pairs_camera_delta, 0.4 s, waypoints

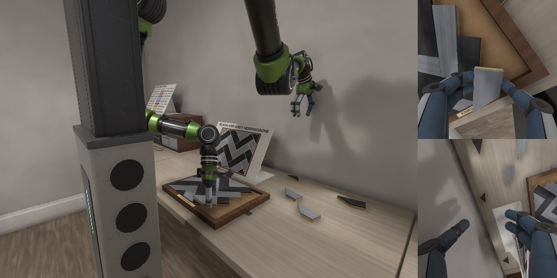R 443 -123 932, -2 98 21, -89 8 -45, 60, tips 0 -39 145, 12 38 147, -12 38 147. L 5 223 735, 3 90 44, -9 44 -89, 43, tips 0 31 145, 12 -29 147, -12 -29 146. Base. Camera 1235, -1 -98 -21

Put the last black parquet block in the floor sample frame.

R: position x=+0 y=+0 z=+0 grip=+1 thumb thumb_x=+0 thumb_y=+0 thumb_z=+0 index index_x=+0 index_y=+0 index_z=+0 middle middle_x=+0 middle_y=+0 middle_z=+0 | L: position x=+1 y=+12 z=+2 rotation rx=-0.6 ry=+0.0 rz=+0.1 grip=-15 thumb thumb_x=+0 thumb_y=-8 thumb_z=-1 index index_x=+0 index_y=+7 index_z=-1 middle middle_x=+0 middle_y=+7 middle_z=-1 | base forward=+0 left=+0 turn_left=+0.0
